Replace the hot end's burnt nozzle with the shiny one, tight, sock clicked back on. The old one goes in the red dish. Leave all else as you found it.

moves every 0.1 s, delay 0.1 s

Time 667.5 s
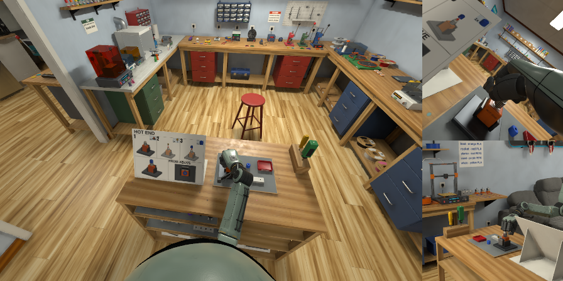C546 R519692396492591541481458589000t545577622i527551577m507549576r486545570e506668266

Rm499496504r501498503
hold
hold
R499524499r500499503
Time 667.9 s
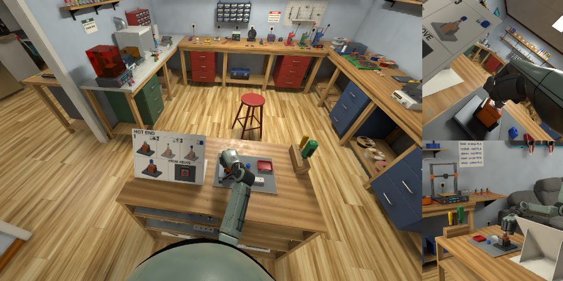C545 R519692396492591541481458589000t545577622i527551577m507548576r487544570e507668266

R499516499
R499507499r500500502
R499497500
R499486501
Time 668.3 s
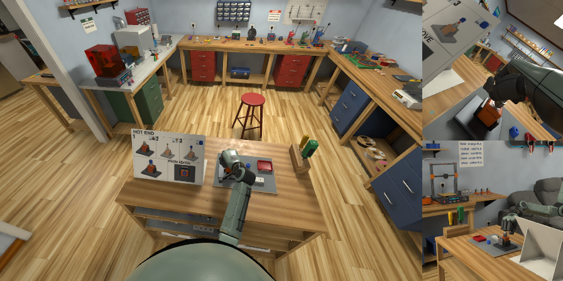C546 R518691393489591539481460590000t545577622i527551577m506545579r487544573e506667264

R500477501501501503500m500501500r500501499
R501481499498506502500m501503498r500501498
R501489499496512502500
R502494500495515502500
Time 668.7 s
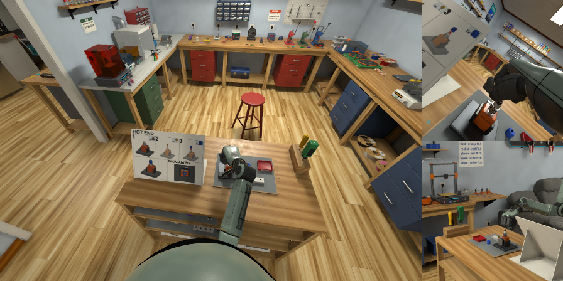C546 R519683393490592537491462592000t545577622i527551577m507548578r487545571e505667265

R502496500494516502500
R503496500494516502500
R503495500494516502500
R502494499494516502500
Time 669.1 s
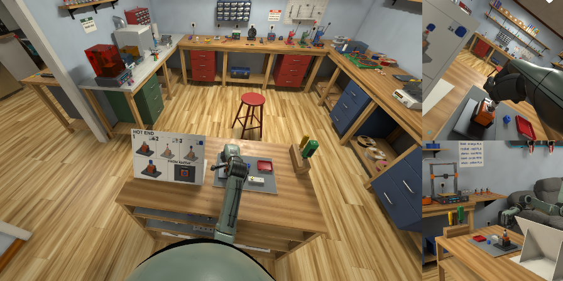C546 R520681393495595531516470594000t545577622i527551577m507548577r487545571e503667266

R502495500494516501500
R503496500494515501500
R503496500494515502500
R503495500494516502500
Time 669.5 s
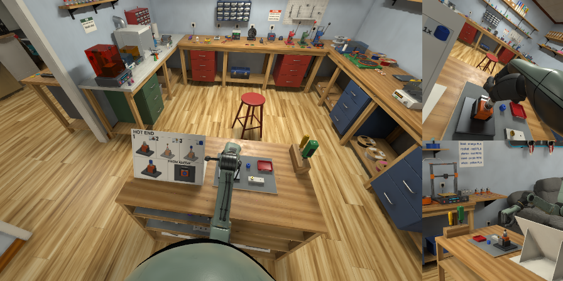C546 R522679392498597523539480590000t545577622i527551577m507548577r487545571e502666271

R502495501493516501500
R503495501493516501500
R503495500494516502500
R502495500494515502500
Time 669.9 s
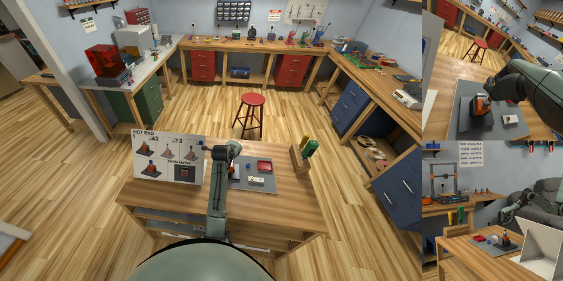C546 R523677392500599514561489579000t545577622i527551577m507548577r487545571e501663279

R503495500493515502500
R504496500493516502500
R503496500493516501500
R503496500493515501500
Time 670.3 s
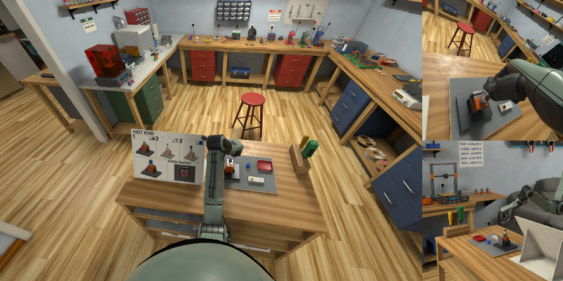C546 R525675391499600504579498562000t545577622i527551577m507548577r487545571e499658288

R503495501494514502500
R502496500496509501500
hold
hold
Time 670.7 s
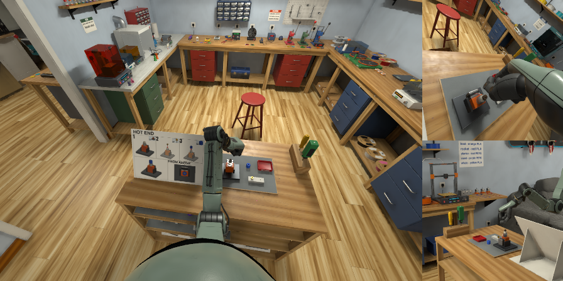C546 R526674391498600499586503550000t545577622i527551577m507548577r487545571e499655294

R500500500500500500500
Rt498495505i500494511
Rt498476519i500498543m500501503r500501501
Rt492444528i498530569m500503508r500502504
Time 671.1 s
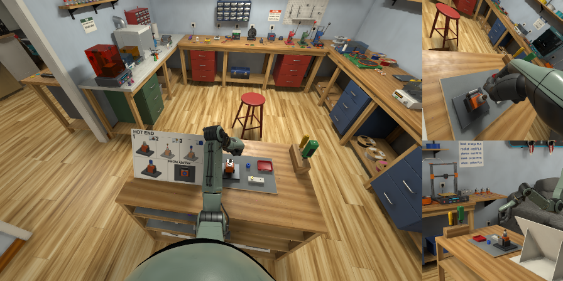C546 R526674391498600499586503550000t544568630i527545589m507548578r487545571e499655294

Rt479431521i495571562m501502508r500502505
Rt477437507i496576531m501503509r500501505
Rt484460497i494546503r500502505
Rt492481495i496518496
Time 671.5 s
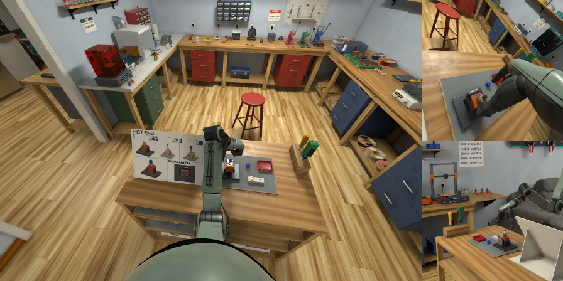C546 R526674391498600499586503550073t523494650i522619650m508551589r487547577e499655294

Rt497493498m500501501
Ri499503499
hold
Rt500506501i500498500
R500502500t500508501i500495501
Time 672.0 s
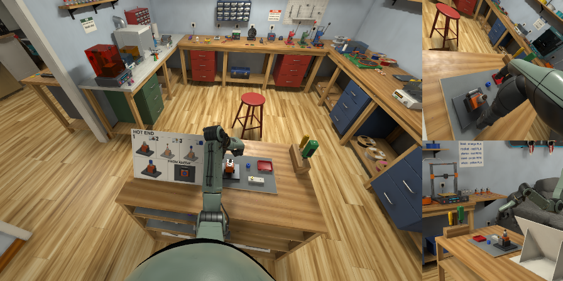C546 R526674391498600499586503550083t520487647i519625648m508552590r487548580e499655294

R500503500t500508501i500495501
R500504500t500508500i500494501
R500504500i500492501
R500504500t499508500i500490500
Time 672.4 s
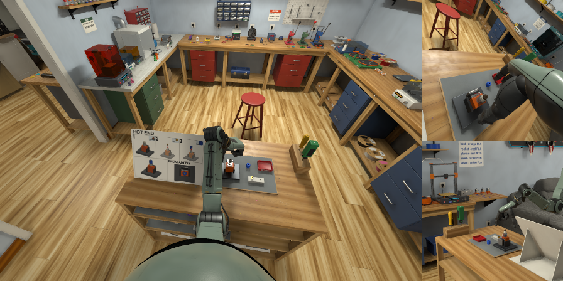C546 R526675391498600499586503550068t520498649i519618650m508552590r487548580e499655294

R500503500t499508500i500489500
R500503499t500510500i500489500
R500504499t500511500i500489500
R500504500t500511500i500489500
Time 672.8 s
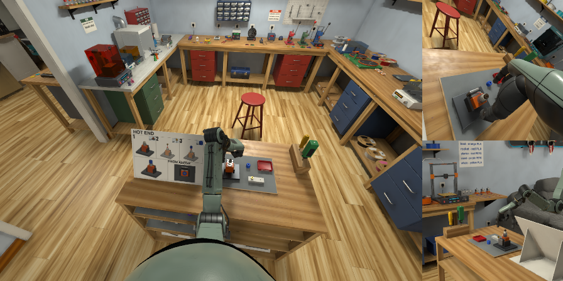C546 R526677391498600499586503550052t519508649i519604650m508552590r487548580e499656293

R500505501t500511500i500489500
R500506500t500510500i500489500
R500506500t500509500i500489500
R500506500t500509500i500494500
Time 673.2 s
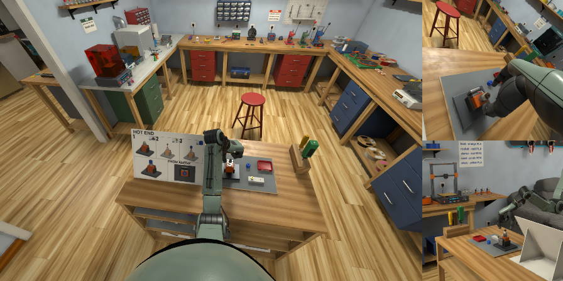C546 R526679391498600499586503550032t519521649i520590650m508552590r487548580e499656292

R500506500t500509500i500495500
R500506500t500509500i500495500
R499506500t500503500i500495500
Rt500503500i500495500
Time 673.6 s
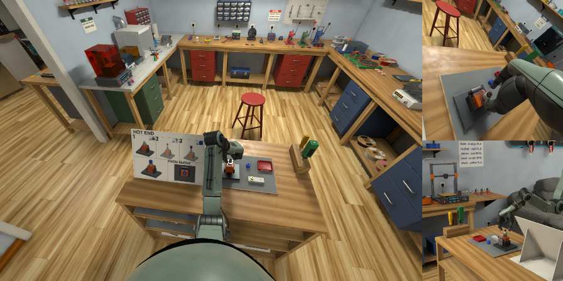C546 R526682391498600499586503550018t519531649i520583650m508552590r487548580e499657292

Rt500502499i500496499
Rt501500500i500499500
Rt500503500i500497500
Rt500506500i501494500
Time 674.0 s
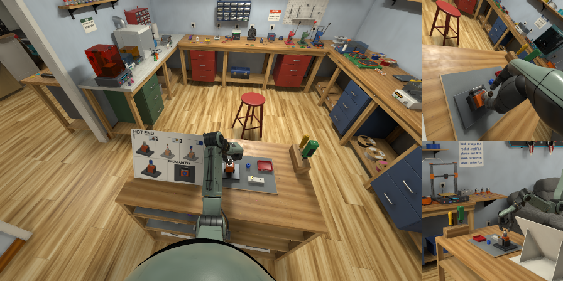C546 R526682391498600499586503550015t520533649i520579650m508552590r487548580e499657291

Rt500506500i501495500
Ri501495500
Rt500503500i500496500
Rt500503500
Rt500502499i500497499
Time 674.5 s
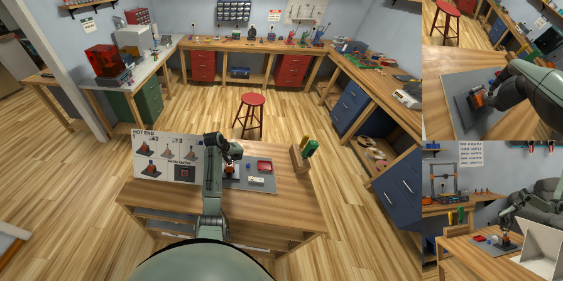C546 R526682391498600499586503550005t520539649i521573650m508552590r487548580e499657291

Rt500505498i501493498m500500497r500500497
Rt501509497i502489496m500499496r500500496
R500500499
Rt501509497i502489496m500500496r500500497
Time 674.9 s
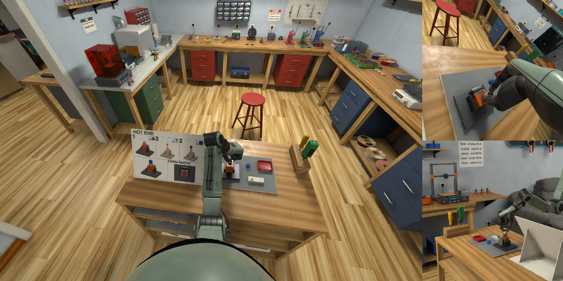C546 R526682391498600499586503550000t520542648i522571649m508552586r487548576e499657291

Rm500500496r500500497
Rm500500496r500500497
Rt500509498m500500496r500500497
Rm500500496r500501497
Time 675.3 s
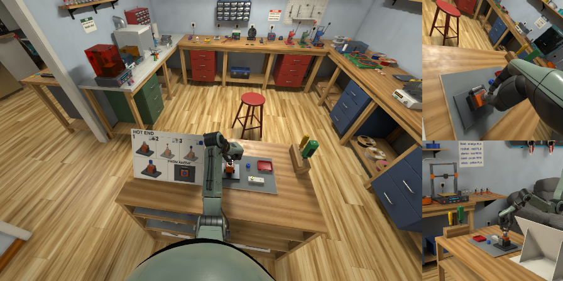C546 R526683391498600499586503550000t520542647i522571649m508552581r487549572e499657291

hold
Rm500500497r500501497
R500500500500494500500
R500500500500487500500m500501498r499501498
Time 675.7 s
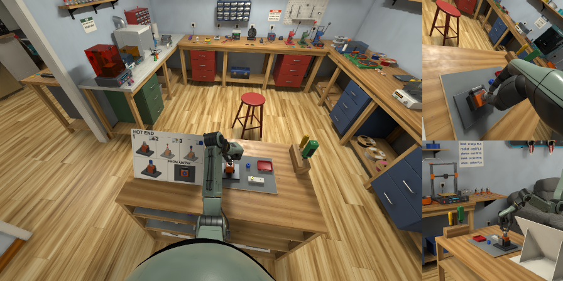C546 R526683391498600499584503553000t520543648i522571649m508552578r487550569e499657291

R500500499500479500500
R500500500500472500500m500502499r500502499
R500500500500469500500
R500500500501468501500
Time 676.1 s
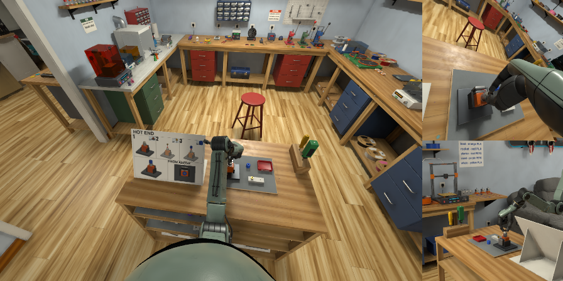C546 R526682392499600497557503582001t520543648i522571649m508554576r487552568e502660286

R500500500501468501500
R500500500500469500500
R500500500500475500500
R500500500501482501500
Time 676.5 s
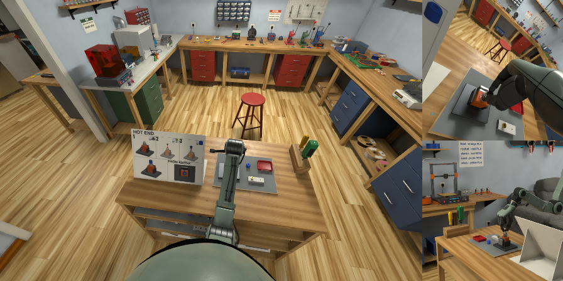C546 R525682392500600497516503599002t520543648i522571649m509554576r487552568e507660284

R500500500501490501500
hold
hold
R500500500499492500500
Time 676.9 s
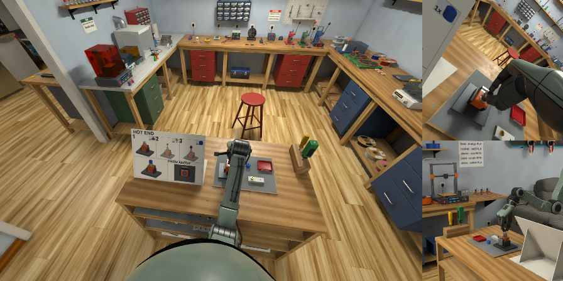C546 R525682392500600498507502600002t520542648i522571649m509554576r487552568e508660284

R500500500499482500500
R500500500500473501500t502509497
R500500500500466501500
R500500501500463500500
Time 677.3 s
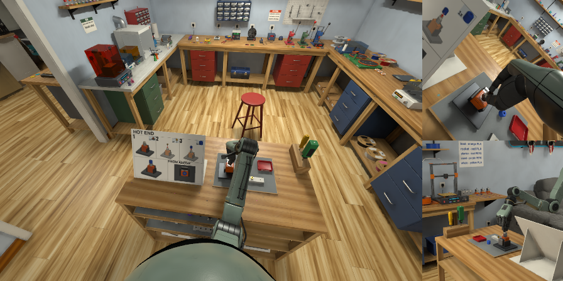C546 R525682392501600497468503595002t520543648i522571649m509554576r487552568e514657288

R500499501500461500500
R500499501500461501500
R500500500500461501500
R500499500500461500500
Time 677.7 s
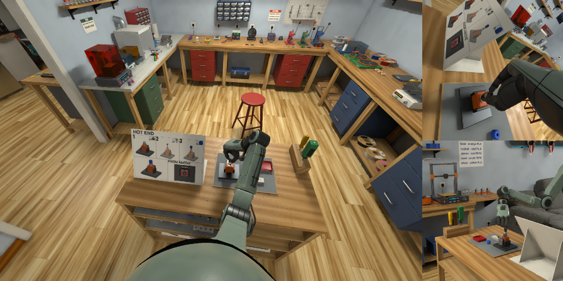C546 R525682392502600499420503560002t520542648i522571649m509554576r487552568e521647300

R499499501499462500500
R499499501499464500500
R499499500500466500500
R499499500500471500500
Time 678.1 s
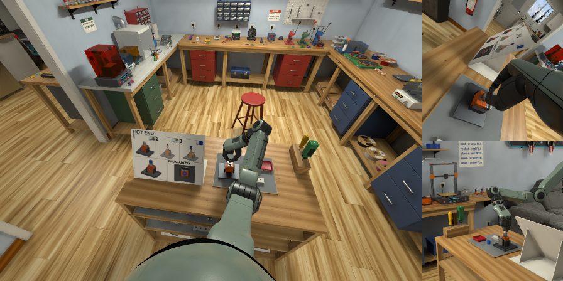C546 R524682392503600500400503507002t521542648i522570649m509554576r487552568e525632314

R499499500499476500500
R499499500499484500500
R499499500500493499500
hold
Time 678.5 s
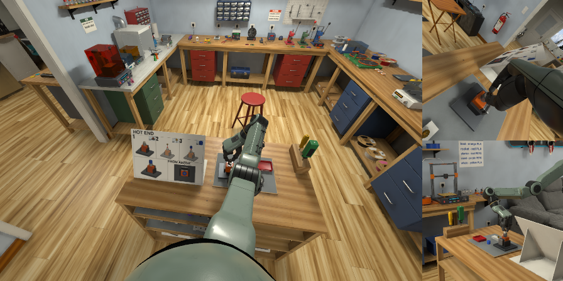C546 R524682392502600500402502482002t521541648i522570649m509554576r487552568e526623321

hold
Rt500506499i500496499
Rt500501500i500501500
Rt500499500
hold
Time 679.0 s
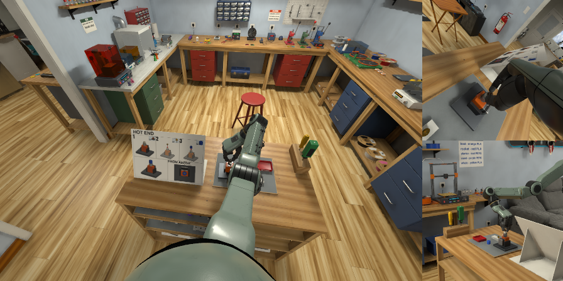C546 R524682392503600501402503482005t521540648i522571649m509554576r487552568e526623321

Rt500499500i500501500
hold
Rt500495499i499505500m500500501r500500501
Rt499491500i499508501m500501504r500498505
Ri499508501m500498508r500497508
Rt499495501m500496507r500497508
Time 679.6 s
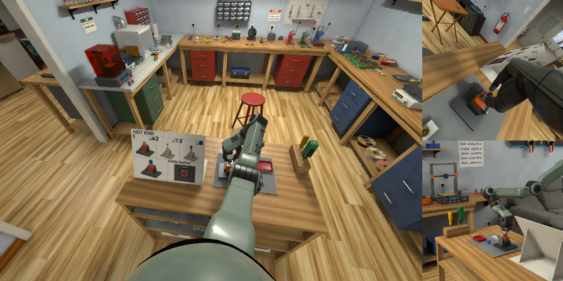C546 R524682392503600501402503482014t520533648i521578650m509555578r487551570e526623321

Ri499503500m499499507r500499506
Rm499500506r500500504
R500500500500506500500r500500503
R500500500500517500500
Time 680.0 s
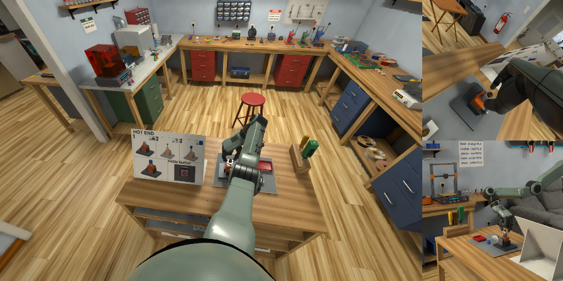C546 R524682392503600500401503484019t520530649i520582650m508552587r487549578e526624320

R500501499500525500500
R500501499500530500500
R500500500500533501500
R500500500501535501500
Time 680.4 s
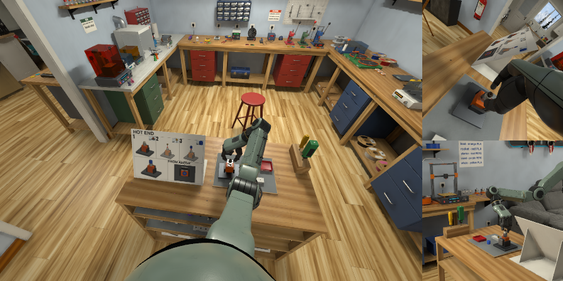C546 R525682392503600499403503524019t520530649i520582650m508552589r487548580e524639309

R500501500501538500500
R500501499500540500500
R500500499500540500500
R499501500500539499500
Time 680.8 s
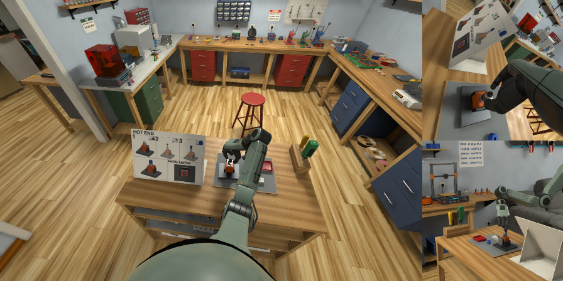C546 R525682392501600497433503574019t520530649i520582650m508552589r487548580e519652295

R499501500501539499500
R500501500501537499500
R500500500500536499500
R499500500500535499500
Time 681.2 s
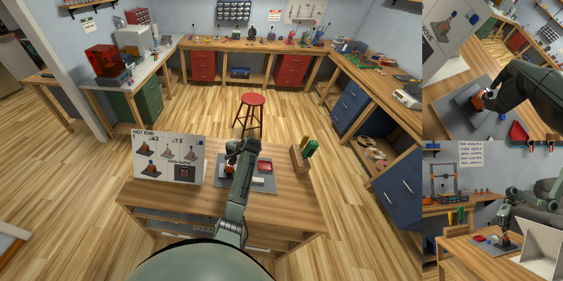C546 R526682392500600497486503599019t520530649i520582650m508552589r487548580e511659286

R499501500500535499500
R500501500500535499500
R500500501500535499500
R499500501500536499500
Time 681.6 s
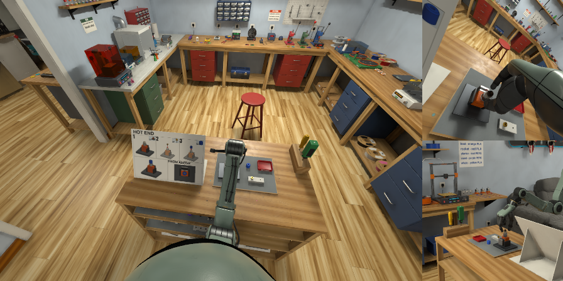C546 R526682391498600498539503592019t520530649i520582650m508552589r487548580e504660284

R499500501499536499500t500501500
R499500500499532499500t499503500i500496500
R499500500499528499500t500505499i500496499
R500500500499520499500t500502500i500499500
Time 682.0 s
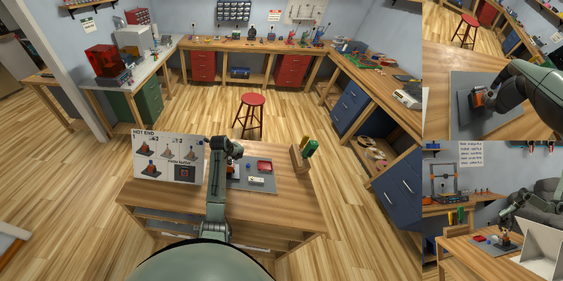C546 R526682391497600499580503560016t519532649i520581650m508552589r487548580e499658290

Rt500502500i500499500
Rt501505499i501495499m500500499r500500499
Rt499500500i500499500m500500501r500500501
Rt500499500i500501500r500500501
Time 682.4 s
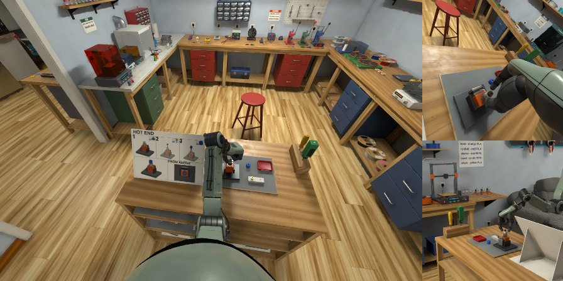C546 R526682391497600499587503550010t520536648i521577649m508552588r487548579e499657291

Rt500501501i500499501r500500501
Rt500504500i500497500
Ri500496500
Rt500505500i500495500
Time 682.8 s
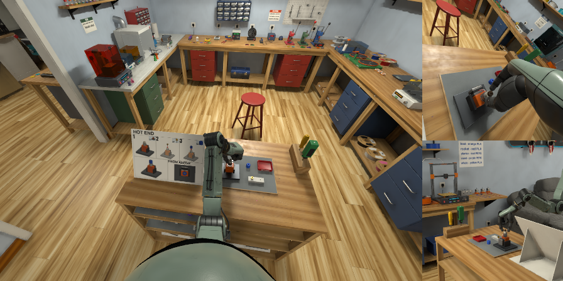C546 R526682391497600499586503550008t520538649i521576650m508552590r487548580e499657291

Rt500504500
Ri501495500
Rt500503499i501496499m500500499r500500499
Rt500507498i501492498m500500497r500500497
Rt501511496i502488496m500500496r500500496
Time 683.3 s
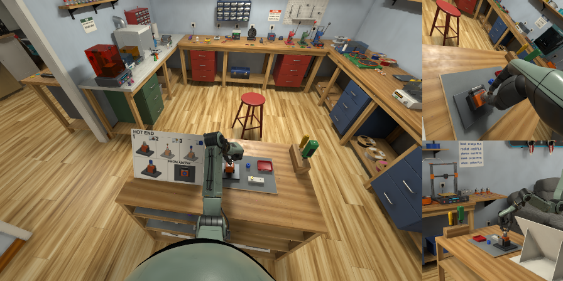C546 R526682391497600499586503550002t520542648i521572650m508552589r487549579e499657291

Rm500500496
Rt501512497i502488496m500500496r500500496
Rt501511497m500500496
R499499500500495500500m500500496r500500497
